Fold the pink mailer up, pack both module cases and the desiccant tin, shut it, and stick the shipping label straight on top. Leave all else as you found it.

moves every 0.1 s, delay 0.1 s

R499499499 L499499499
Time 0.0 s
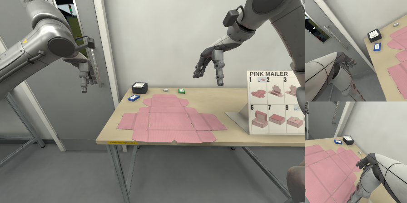C527 R552527350500600500475500597104t509490633i525612635m507613635r489613631e622532312 L429538361500600500525500403104t509510633i525388635m506387635r489387631e378539293 E485527

R499498498 L499498499
R499495498e499497501 L500495498e501497501
R499491498e499492501 L500491498e500493501
R500486499e499488501 L499487498e500488501
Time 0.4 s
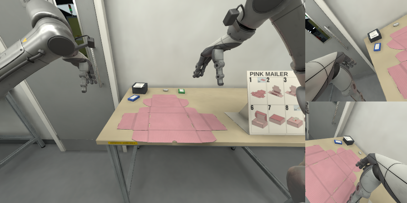C527 R552527350500600499475501597104t509490633i525612635m507613635r489613631e622532312 L429537361500600500525500403104t509510633i525388635m506387635r489387631e378540293 E485527

R500482499e499484501 L499483499e500485500
R499479499e498482502 L499479499e501482501
R499475498e497479503 L499475499e502478501
R499476498e497480503 L500476498e501479501
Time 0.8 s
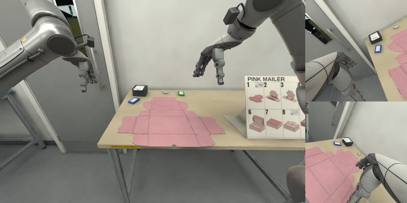C527 R552525350500600499475501597104t509490633i525612635m507613635r489613631e622532313 L429536361500600500525500403104t509510633i525388635m506387635r489387631e378539293 E485527

R499477498e498480503 L500477498e501480501
R499477499e499479502 L500477498e501479501
R499477499e499478501 L499477499e500479501
R499477498e499479501 L499478498e500479501
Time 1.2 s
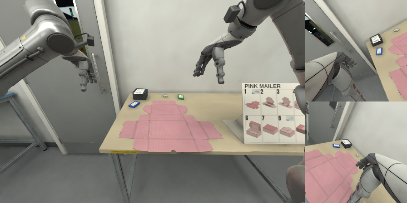C527 R552525350500600499475501597104t509490633i525612635m507613635r489613631e622532313 L429536361500600500525500403104t509510633i525388635m506387635r489387631e378539293 E485527

R499477498e499479502 L499477498e500479501
R499477498e499478501 L499477498e500479501
R499476499e499478501 L499476499e501478501
R500477499e499479502 L500477499e501479501
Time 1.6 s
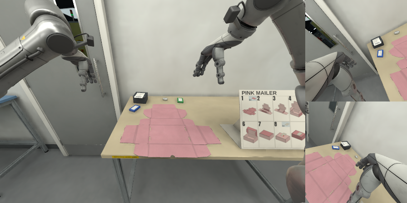C527 R552525350500600499475501597104t509490633i525612635m507613635r489613631e622531313 L429536361500600500525500403104t509510633i525388635m506387635r489387631e378538293 E485527

R500476498e499479502 L499476499e501478501
R499477498e499478501 L499477498e500479501
R499478498e499479501 L499479498e500480500
R499479498e499481502 L500479498e500481501
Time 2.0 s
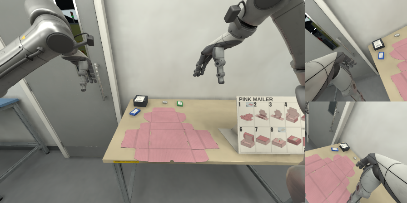C527 R552525350500600499475501597104t509490633i525612635m507613635r489613631e622531313 L429536361500600500525500403104t509510633i525388635m506387635r489387631e378538293 E485527

R499477499e499479502 L499477499e501479501
R499477499e499478502 L499477499e500479501
R499475498e498477502 L499475498e501477501
R499476498e499478502 L500476498e501478501
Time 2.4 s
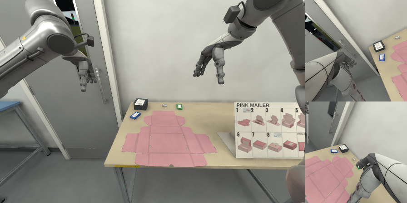C527 R552525350500600499475501597104t509490633i525612635m507613635r489613631e622532313 L429536361500600500525500403104t509510633i525388635m506387635r489387631e378539293 E485527

R499476498e499478501 L500476498e501478501
R499478499e499479501 L499479498e500480500
R499479498e499481502 L499480498e500481500
R499479498e499481502 L499479499e500481501
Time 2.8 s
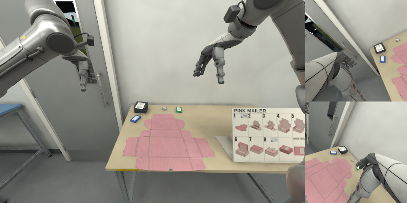C527 R552525350500600499475501597104t509490633i525612635m507613635r489613631e622531313 L429536361500600500525500403104t509510633i525388635m506387635r489387631e378538293 E485527

R499476498e499479502 L499476499e501479501
R500477499e499479502 L499477498e501479501
R500476498e499478502 L499476498e500478501
R499476498e499478502 L499476498e500478501
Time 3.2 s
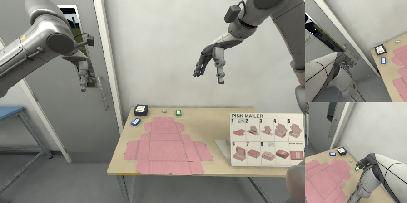C527 R552525350500600499475501597104t509490633i525612635m507613635r489613631e622531313 L429536361500600500525500403104t509510633i525388635m506387635r489387631e378538293 E485527

R499475498e499477501 L499475498e501477501
R499477498e499479502 L499478498e501479501
R499479498e499479501 L499479498e500480501
R499481499e501480500 L500482498e499481500
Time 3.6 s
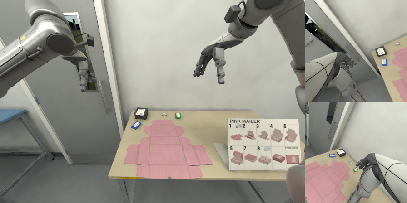C527 R552526350500600499475501597104t509490633i525612635m507613635r489613631e622531312 L429537361500600500525500403104t509510633i525388635m506387635r489387631e378539293 E485527

R499485499e501484500 L499485498e499485500
R499489498e500490501 L499489499e500490501
R499494498 L499494499
hold
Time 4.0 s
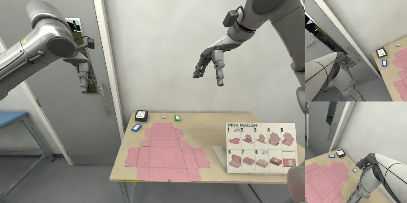C527 R552527350500600499475501597104t509490633i525612635m507613635r489613631e622532312 L429538361500600500525500403104t509510633i525388635m506387635r489387631e378539293 E485527

hold
hold
hold
B499500499
B493503490
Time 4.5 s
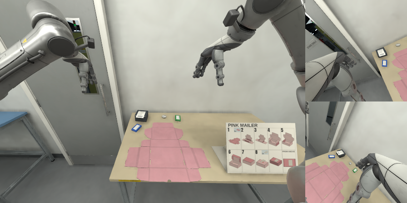C527 R552527350500600499475501597104t509490633i525612635m507613635r489613631e622532312 L429538361500600500525500403104t509510633i525388635m506387635r489387631e378539292 E485527

B481507473
B468512455
B458516443
B454518437
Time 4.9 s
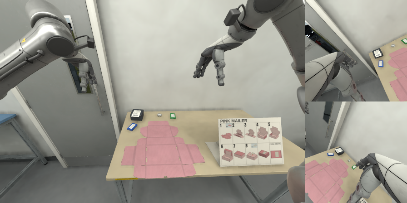C528 R552527348500600499475501597104t509490633i525612635m507613635r489613631e625531304 L430538360500600499525499403104t509510633i525388635m506387635r489387631e380539290 E485527

B455517438
B462515447
B473511462
B487505481
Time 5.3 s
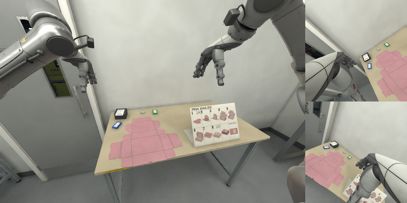C527 R552526350500600500475500597104t509490633i525612635m507613635r489613631e622532313 L429537362500600500525500403104t509510633i525388635m506387635r489387631e377540295 E485527

hold
hold
hold
hold
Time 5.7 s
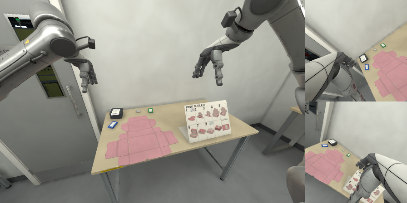C527 R552527350500600499475501597104t509490633i525612635m507613635r489613631e622532311 L429538361500600499525499403104t509510633i525388635m506387635r489387631e378539291 E485527

hold
hold
hold
hold
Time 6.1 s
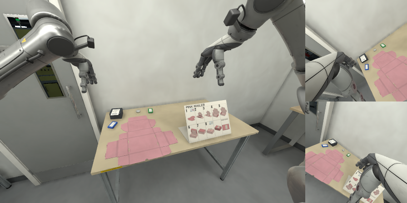C527 R552527350500600500475500597104t509490633i525612635m507613635r489613631e622532313 L429537361500600500525500403104t509510633i525388635m506387635r489387631e378539293 E485527

hold
hold
E505507
E522528
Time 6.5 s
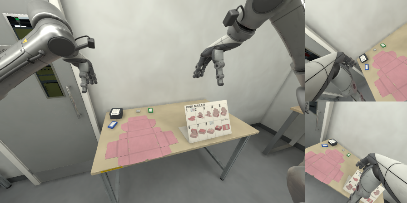C527 R552527350500600499475501597104t509490633i525612635m507613635r489613631e622532312 L429538361500600500525500403104t509510633i525388635m506387635r489387631e378539292 E485527

E544554
E558572
E554567
hold
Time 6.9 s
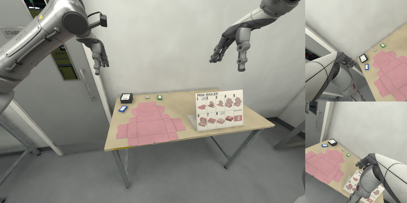C541 R574522339500600499494501600104t509490633i525612635m507613635r489613631e636526288 L456532373500600500506500400104t509510633i525388635m506387635r489387631e393534316 E497541

hold
hold
hold
hold
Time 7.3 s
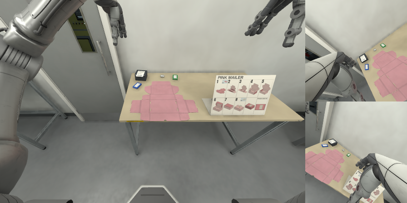C545 R581520334500600499500501600104t509490633i525612635m507613635r489613631e640525280 L465531376500600500500500400104t509510633i525388635m506387635r489387631e398532323 E500545

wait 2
Lt500501500i500499500
Lt499506498i500492497m500496498r500499499
Lt498516493i500481489m500486492r500491495
Lt497523487i500475482m500478486r500485490
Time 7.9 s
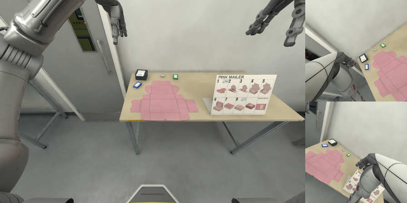C545 R581520334500600499500501600104t509490633i525612635m507613635r489613631e640525280 L465531376500600500500500400104t507521629i525374628m507378630r489381628e398532323 E500545

Lt498522484i500481483m500480484r500478484
Lt499513489i500491490m500484485r500480483
Lt500506494i500494493m500492491
Lm500495495r500493494
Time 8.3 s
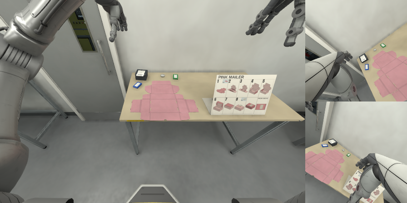C545 R581520334500600499500501600104t509490633i525612635m507613635r489613631e640525280 L465531376500600500500500400104t506539615i525360614m507359613r489359611e398532323 E500545

Lm500498499
Rt500499500i500501500 Lr500499499
Rt499494498i500508496m500504498r500502499
Rt498484492i500519489m500514492r500509495
Rt498477487i500525483m500523484r500519488
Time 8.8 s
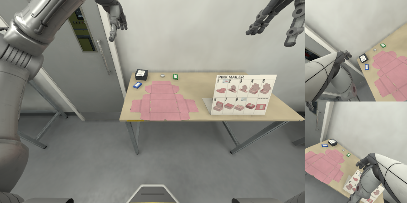C545 R581520334500600499500501600104t508486632i525616634m507615634r489615631e640525280 L465531376500600500500500400104t506539615i525357611m507357612r488357608e398532323 E500545

Rt498479485i500521481m500522482r500525481
Rm500512489r500517486
Rt499491492i500506493m500508492
Rt500496496r500505495
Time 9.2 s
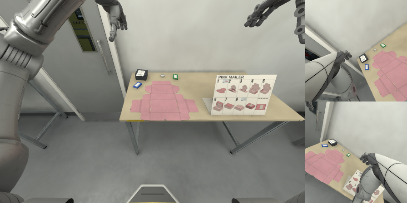C545 R581520334500600499500501600104t506462616i525641613m507640615r488640612e640525280 L465531376500600500500500400104t506539615i525357611m507357612r488357608e398532323 E500545

Rt500498498r500503496
hold
R497500499
R494501501500499502500
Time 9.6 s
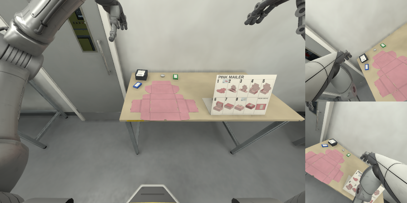C545 R581520334500600499500501600104t506461615i525642612m507643612r488643608e640525280 L465531376500600500500500400104t506539615i525357611m507357612r488357608e398532323 E500545

R490503502501498504500e499502502
R486504504501497506500e501503500
R482506504501497508500e500502500
R478507505500496510500e501505501
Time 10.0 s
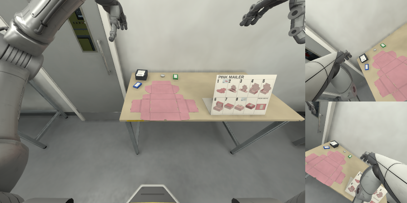C545 R577522336494600500497500600104t506461615i525642612m507643612r488643608e640526280 L465531376500600500500500400104t506539615i525357611m507357612r488357608e398532323 E500545

R474509506500496512500e501506501
R470509506500496515500e502507500
R466509505499496518500e502508500
R464507504498496521500e503510500
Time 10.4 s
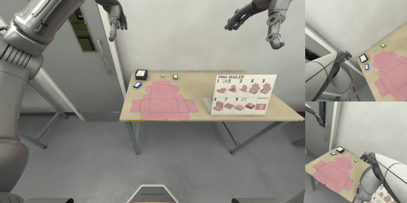C545 R565525339477597499492499600104t506461615i525642612m507643612r488643608e641528280 L465531376500600500500500400104t506539615i525357611m507357612r488357608e398532323 E500545

R462507503496496524500e503511500
R460504502495497527500e503509498
R460502502493499529500e504511498
R462498503492501532500e504513498
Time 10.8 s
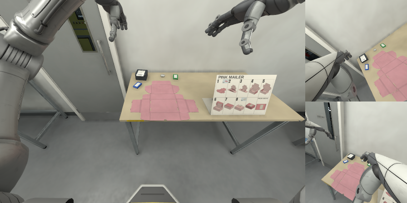C545 R546527341442581490487502599104t506461615i525642612m507643612r488643608e642531279 L465531376500600500500500400104t506539615i525357611m507357612r488357608e398532323 E500545

R464494504489503535500e504513498
R470490507487505538500e504512496
R477487512485508540500e504513496
R485486519482511542500e504516497
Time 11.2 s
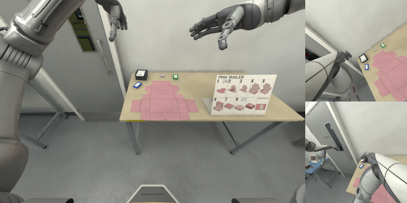C545 R534524343414548484488512599104t506461615i525642612m507643612r488643608e643535278 L465531376500600500500500400104t506539615i525357611m507357612r488357608e398532323 E500545

R494486527479514543500e503516499
R504491537475516546500e502520502
R515500550470519549500e500522506
R525516563464523551500
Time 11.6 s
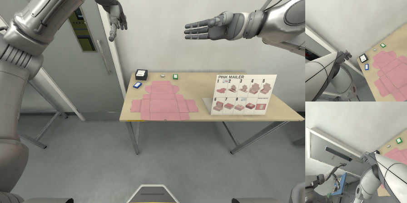C545 R532516357401487498493537593104t506461615i525642612m507643612r488643608e644542278 L465531376500600500500500400104t506539615i525357611m507357612r488357608e398532323 E500545

R535533572457526554500
R539543571452527558500
R535537558452524559500e489513521 Le501502501
R523520539457518557500e489496520
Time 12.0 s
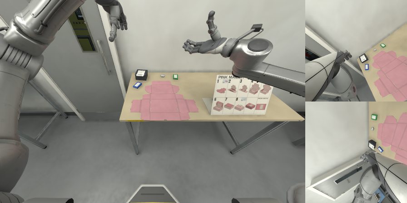C545 R550529390450437559470577556104t506461615i525642612m507643612r488643608e641552284 L465531376500600500500500400104t506539615i525357611m507357612r488357608e398532322 E500545

R512504524463513554500e489487519
R504499515468511552500e488483519
R501500511470511550500e488482518
R499504508471511549500e487481517
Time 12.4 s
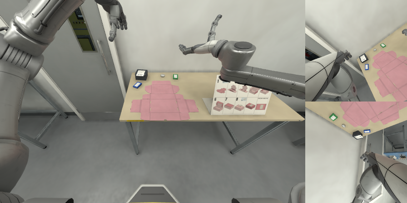C545 R556531399499452588428561533104t506461615i525642612m507643612r488643608e638546291 L465531376500600500500500400104t506539615i525357611m507357612r488357608e398533323 E500545

R497507505473511547500e488481515
R495508502475512545500e488481514
R493509498477513544500e488482513
R493509496478514542500e489482511
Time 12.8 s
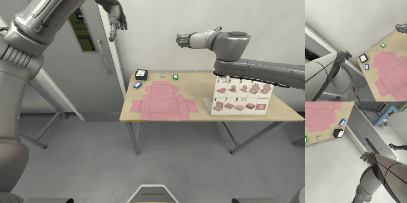C545 R557536402532498595407516532104t506461615i525642612m507643612r488643608e633539296 L465531376500600500500500400104t506539615i525357611m507357612r488357608e398532323 E500545

R495511495478516541500e489482510
R499516494478518540500e490485508
R505523494476521539500e491488507
R512530493474524538500e495496505
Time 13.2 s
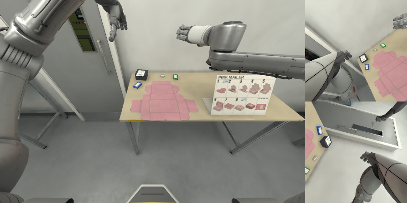C545 R557546399540554574424474559104t506461615i525642612m507643612r488643608e630532299 L465531376500600500500500400104t506539615i525357611m507357612r488357608e398532323 E500545

R516534491474525534500e497501504
R516535488475524529500
R513532486476521524500
R510529484478519521500
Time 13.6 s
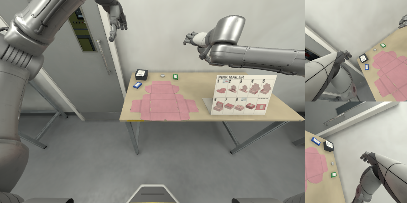C545 R562560394529586541457473586104t506461615i525642612m507643612r488643608e630533299 L465531376500600500500500400104t506539615i525357611m507357612r488357608e398532323 E500545

R507525483480518518500
R504521483483517515500
R502517484485514512500e499507503
R502514485487512510500
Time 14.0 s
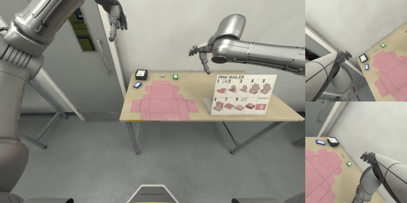C545 R564571387512599511485491599104t506461615i525642612m507643612r488643608e630534298 L465531376500600500500500400104t506539615i525357611m507357612r488357608e398532323 E500545

R501511488489510508500
R500508490491507506500
R499505492494505504500
R499502494497503502500
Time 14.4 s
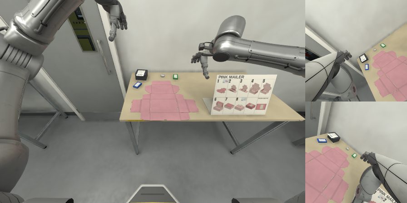C545 R564576381501600494499506600104t506461615i525642612m507643612r488643608e630535298 L465530376500600500500500400104t506539615i525357611m507357612r488357608e398532323 E500545

hold
hold
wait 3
R499498498
R499497497
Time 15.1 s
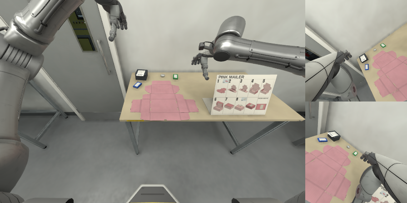C545 R564576381500600493500507600104t506461615i525642612m507643612r488643608e631535298 L465530376500600500500500400104t506539615i525357611m507357612r488357608e398532323 E500545

hold
hold
R499499499
R499501500t500500501i500499502m500498502r500499502 L499502499t500500501i500502502m500502502r500501501
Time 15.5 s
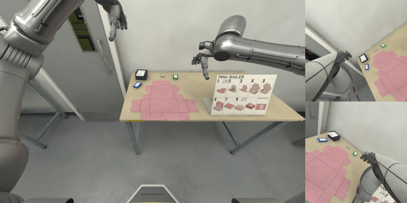C545 R564576381500600493500507600104t506461615i525642612m507643612r488643608e631535298 L465530376500600500500500400104t506539615i525357611m507357612r488357608e398532323 E500545

R501512504i500498502r500496504 L500518504i500501500m500501500r500504504e492500496
R503526508t499505503i500497501m500499500r500494506 L501538509t499495504i500503502m500502501r500506506e483500491
R504534511t500499499i500498502m500499501r500499501 L501550512499500500500t500501499i500500501m500502502r500500501e481499489
R505536512t500501500i500496505m500496504r500498502 L501553513t500499500i500503504m500505505r500502502e487508494
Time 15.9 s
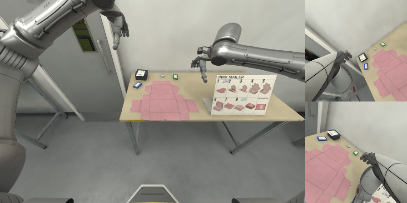C545 R565585384500600493500507600104t506463617i525640614m507641613r489638613e630539300 L466543380499600499500499400104t506537617i525360613m507359614r488361613e393532320 E500545

R505536512500500500500t500504503i500493508m500493508r500495504 L501553513499500499500t500497501i500506507m500505505r500505504
R505535512t501506505i500494505m500490509r500494506 L502554513t501495502m500506505r500507506
R505536512t501507507i500493505m500489509r500493507 L502553513t500494506i500506505m500505504r500505505
R505535512t501510507i500492506m500494504 L502553512t500495506i500507505m500506505r500505505
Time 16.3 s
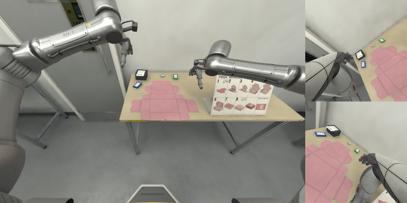C545 R567600389500600492500508600104t506469621i525632621m507630624r489633619e629547301 L467565385500600498500498400104t506532620i525366620m507366621r489367618e391542320 E500545

R505535511t501511506i500490508m500495504r500494504 L502552512499500500500t500494506i500507505m500507506r500506504
R505534511t501510504i500495504m500494504r500493505 L502552512t501494504i500506505r500507504
R505535511i500494504m500495504r500494504 L502552512t501492503i500505504m500505504r500506504e504527502
R505535512t501504501i500493504m500495504r500494504 L502553512500500499500t501491503i500506504m500506504r500505504
